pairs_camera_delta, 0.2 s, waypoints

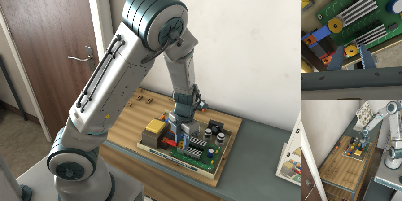R 117 160 859, 2 82 57, 58 46 -67, 34. Base. Camera 702, -2 -82 -57

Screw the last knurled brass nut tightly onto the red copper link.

position x=+0 y=-1 z=+1 rotation rx=+0.1 ry=+0.2 rz=+0.2 grip=-6 | base forward=+0 left=+0 turn_left=+0.0
